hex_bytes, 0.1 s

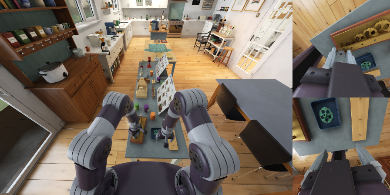R 131 733 299, 0 100 0, 100 0 0, 94. L -81 765 353, 0 100 -1, 66 1 75, 35. Base. Camera 867, 0 70 72, 100 0 0

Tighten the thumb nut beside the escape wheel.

80080080080080080000F8008008008077FB55BA0B800800800
